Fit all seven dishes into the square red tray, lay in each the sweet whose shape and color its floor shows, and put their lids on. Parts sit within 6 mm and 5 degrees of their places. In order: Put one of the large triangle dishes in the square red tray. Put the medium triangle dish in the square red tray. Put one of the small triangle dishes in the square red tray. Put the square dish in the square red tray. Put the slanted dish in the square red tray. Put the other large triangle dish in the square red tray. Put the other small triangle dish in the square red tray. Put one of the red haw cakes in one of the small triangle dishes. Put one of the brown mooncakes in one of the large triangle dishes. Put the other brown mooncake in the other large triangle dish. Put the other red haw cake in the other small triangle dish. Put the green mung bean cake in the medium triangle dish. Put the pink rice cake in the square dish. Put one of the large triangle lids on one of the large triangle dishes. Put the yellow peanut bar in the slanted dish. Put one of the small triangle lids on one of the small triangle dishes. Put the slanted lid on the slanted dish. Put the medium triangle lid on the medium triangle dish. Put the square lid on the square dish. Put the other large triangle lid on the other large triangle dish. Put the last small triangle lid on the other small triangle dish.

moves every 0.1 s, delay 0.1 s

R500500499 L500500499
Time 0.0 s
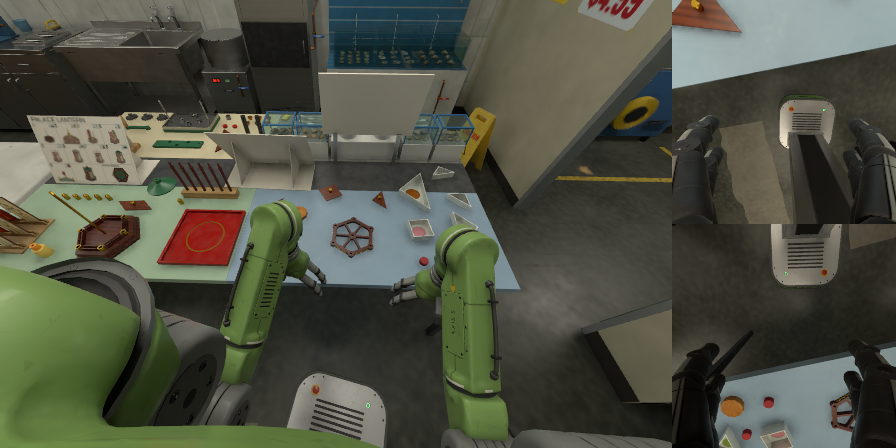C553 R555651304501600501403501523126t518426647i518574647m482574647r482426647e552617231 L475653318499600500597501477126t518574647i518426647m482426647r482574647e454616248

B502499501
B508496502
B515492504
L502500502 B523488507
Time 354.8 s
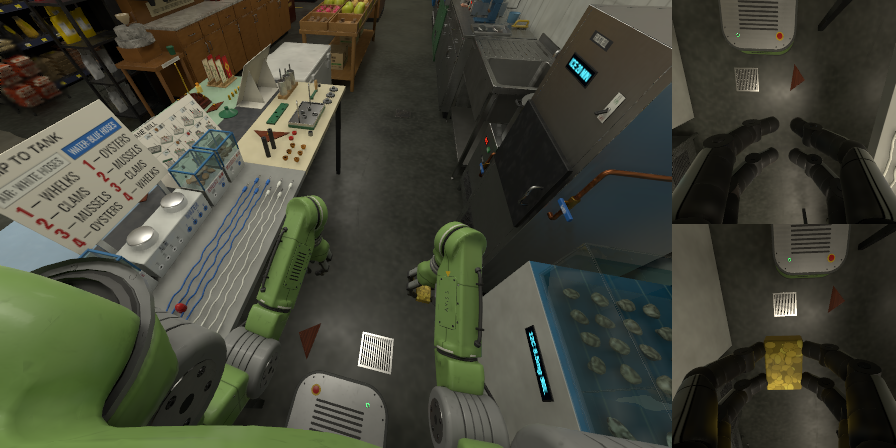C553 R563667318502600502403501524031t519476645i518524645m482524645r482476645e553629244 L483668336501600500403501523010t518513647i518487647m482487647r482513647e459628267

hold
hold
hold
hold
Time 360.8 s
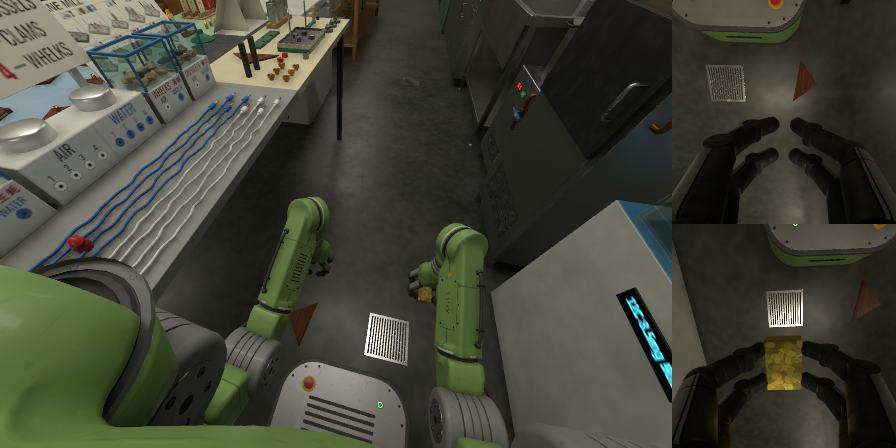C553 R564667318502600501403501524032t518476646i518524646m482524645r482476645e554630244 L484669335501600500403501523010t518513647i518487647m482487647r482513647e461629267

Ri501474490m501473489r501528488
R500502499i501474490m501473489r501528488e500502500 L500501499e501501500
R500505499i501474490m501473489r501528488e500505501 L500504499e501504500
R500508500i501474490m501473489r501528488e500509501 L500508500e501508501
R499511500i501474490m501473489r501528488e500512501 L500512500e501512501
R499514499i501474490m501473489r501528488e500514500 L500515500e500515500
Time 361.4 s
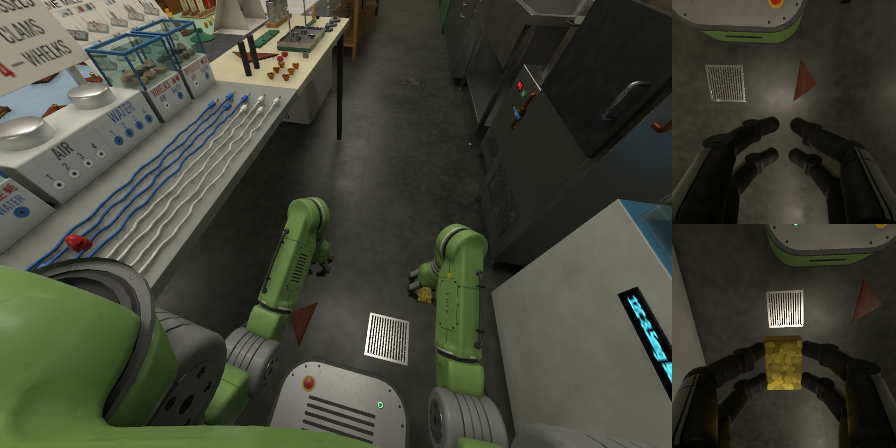C553 R564668318502600501403501524032t518476646i518524646m482524645r482476645e554631244 L484669335501600500403501523010t518513647i518487647m482487647r482513647e461630267

R500517499i501474490m501474489r501528488e500516499 L500518499e500516499
R500519499i501474490m501474489r501528488e500518499 L500519499e500518499
R500520500i501474490m501474489r501528488e500519500 L500520499e500519499
R500519500i501474490m501473489r501528488e500519500 L500518499e500519500
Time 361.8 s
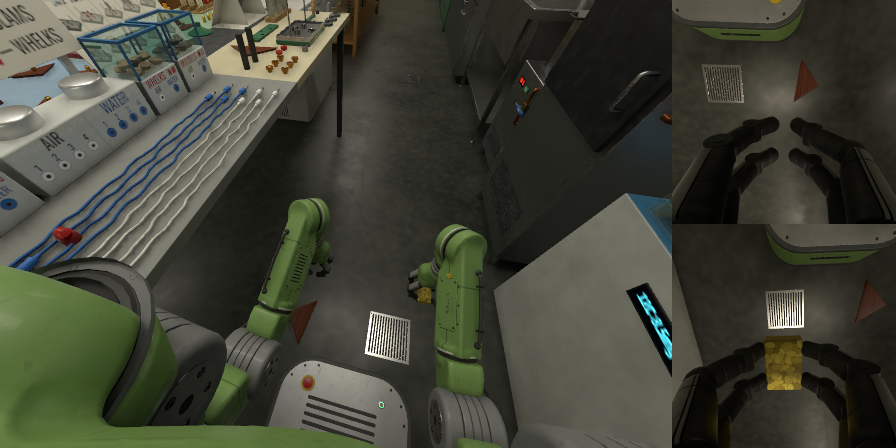C553 R564668318502600501403501524032t518476646i518524646m482524645r482476645e554632243 L484670335501600500403501523010t518513647i518487647m482487647r482513647e460630266

R500518500i501474490m501473489r501528488e500519500 L500518500e500519500
R500518499i501474490m501473489r501528488e500519500 L500518500e500519500
R500519499i502474490m501473489r501528488e500519500 L500519499e500519500
R500518499i502474490m501473489r501528488e500518500 L500517499e500518500
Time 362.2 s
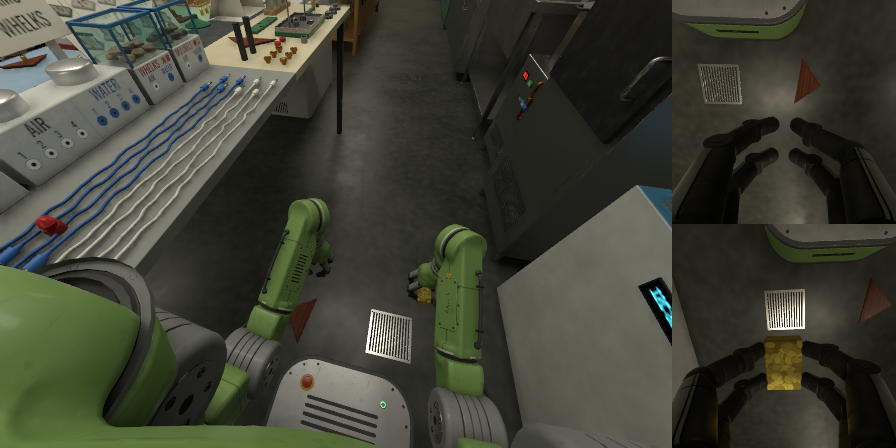C553 R564669318502600501403501524032t518476646i518524646m482524645r482476645e554632243 L485670335501600500403501523010t518513647i518487647m482487647r482513647e460630266

R499517499i502474490m501473489r501528488e500518500 L500517499e500518500
R499518500i502474490m502474489r501528488e500519500 L500518500e500519500
R500519500i502474490m502474489r501528488e500519500 L499519500e500519500
R500518499i502474490m502474489r502528488e500519500 L499518500e500519500
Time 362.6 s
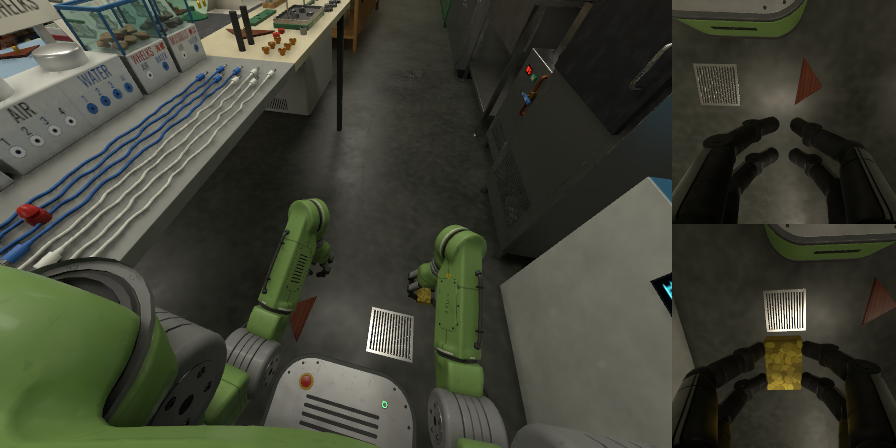C553 R564669318502600501403501524032t518476646i518524646m482524645r482476645e554632243 L485670335501600500403501523010t518513647i518487647m482487647r482513647e461630266

R500517499i502474490m502473489r502528488e500519500 L500518499e500519500
R500518499i502474490m502473489r502528488e500519500 L500519499e500519500
R500517500i502474490m502473489r502528488e500518501 L500517500e500518500
R500518500i502474490m502473489r502528488e500518500 L500517500e500518501
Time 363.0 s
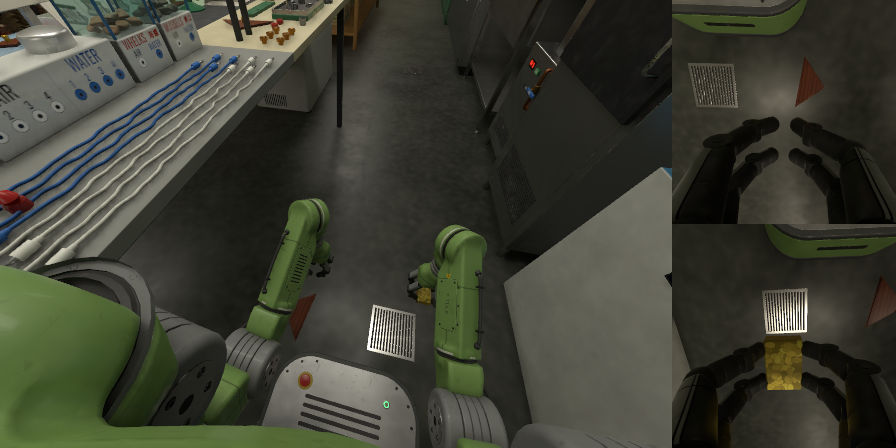C553 R564669318502600501403501524032t518476646i518524646m482524645r482476645e554632243 L484670335501600500403501523010t518513647i518487647m482487647r482513647e460630266

R500519500i502474490m502473489r502528488e500519500 L500518500e500519500
R500518499i502474490m502474489r502528488e500518500 L500518499e500519500
R500517499i502474490m502474489r502528488e500518500 L500518499e500519500
R500517500i502474490m502474489r502528488e500518500 L500517500e500518500
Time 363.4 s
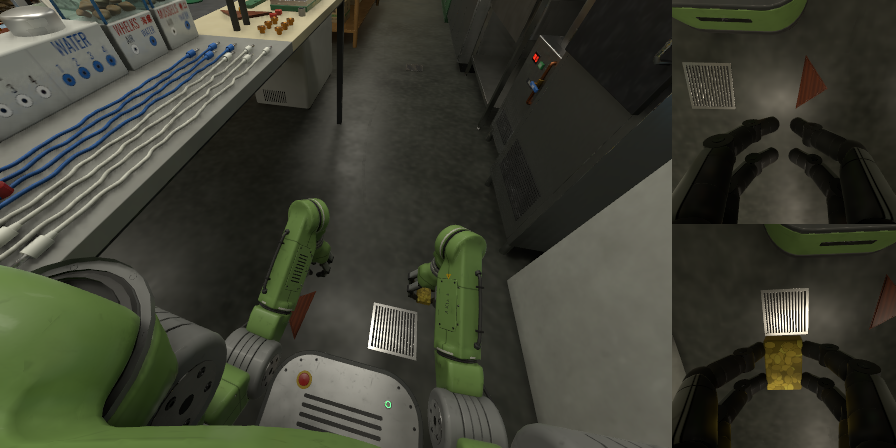C553 R564669318502600501403501524032t518476646i518524646m482524645r482476645e554632243 L484670335501600500403501523010t518513647i518487647m482487647r482513647e460630266

R500518500i502474490m502473489r502528488e500519500 L500518500e500518500
R500517500i502474490m502473489r502528488e500518500 L500517500e500518500
R500516499i502474490m502473489r502528488e500518500 L500517499e500518500
R500517499i502474490m502473489r502528488e500518500 L500517499e500518500
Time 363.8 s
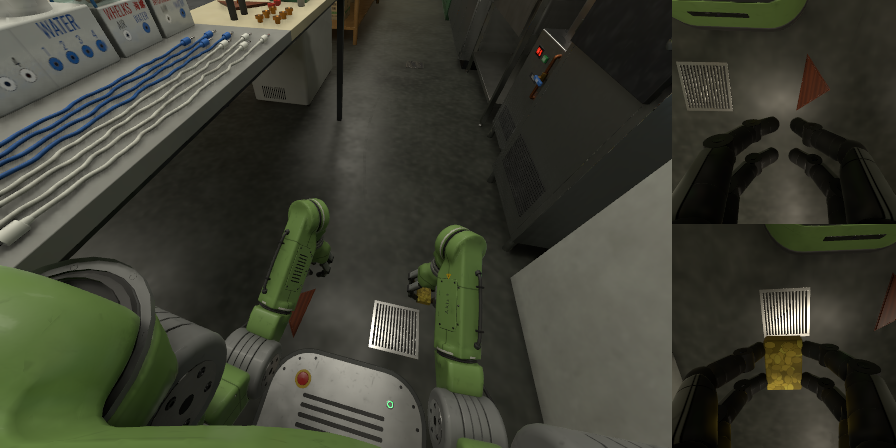C553 R564669318502600501403501524032t518476646i518524646m482524645r482476645e554631243 L484670335501600500403501523010t518513647i518487647m482487647r482513647e461629266

R499518500i502474490m502474489r502528488e500518500 L500518499e500518500
R499517500i502474490m502474489r502528488e500517500 L500517500e500517500
R500515500i502474490m502474489r502528488e500516500 L500516500e500516500
R500515499i502474490m502473489r502528488e500516500 L500515500e500516500
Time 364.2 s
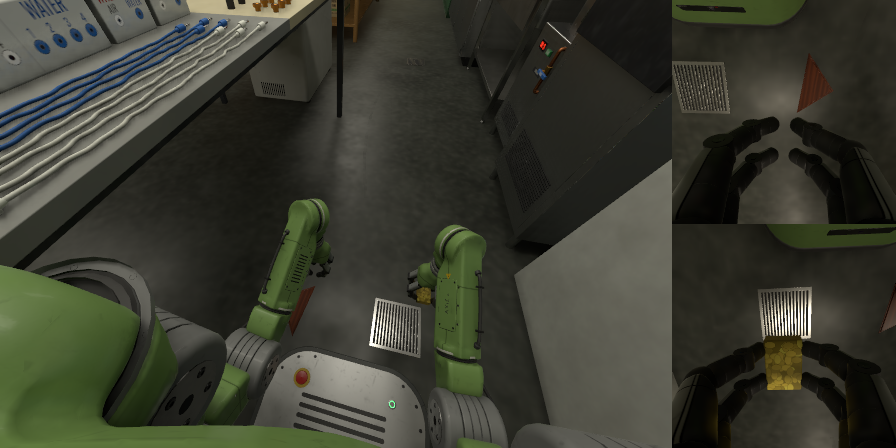C553 R564669318502600501403501524032t518476646i518524646m482524645r482476645e554632243 L485670335501600500403501523010t518513647i518487647m482487647r482513647e461630266

R500516499i502474490m502473489r502528488e500516500 L499515500e500517500
R500517500i502474490m502473489r502528488e500517500 L499517500e500518500
R500517500i502474490m502474489r502528488e500518501 L500517499e500517500
R500517500i502474490m502474489r502528488e500518500 L500518499e500518500
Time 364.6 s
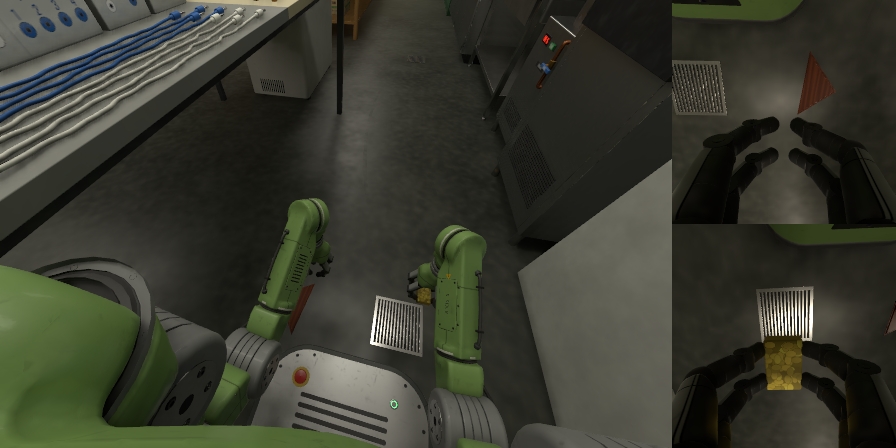C553 R564669318502600501403501524032t518476646i518524646m482524645r482476645e554632243 L484670335501600500403501523010t518513647i518487647m482487647r482513647e461630266

R500516500i502474490m502474489r502528488e500517500 L500516500e500517500
R500517499i502474490m502473490r502528488e500517500 L500516500e500517500
R500516499i502474490m502473490r502528488e500517500 L500515500e500516500
R500516500i502474489m502473489r502528487e500517500 L500517499e500517500
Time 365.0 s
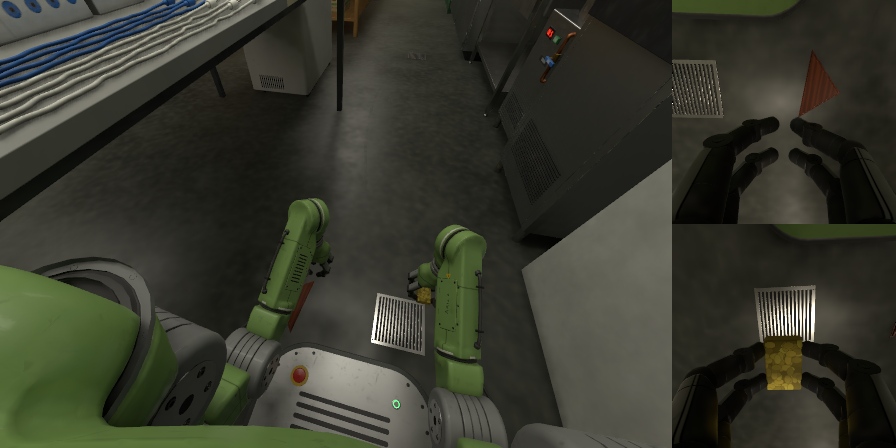C553 R564669318502600501403501524032t518476646i518524646m482524645r482476645e554632243 L484670335501600500403501523010t518513647i518487647m482487647r482513647e461630266

R500516500i502474490m502473489r502528488e500517500 L500517499e500517500
R500517500i502474490m502473489r502528488e500517500 L500517500e500518500
R500516500i502474490m502473489r502528488e500517500 L500516500e500517500
R500515500i502474490m502473489r502528488e500516500 L500515500e500516500
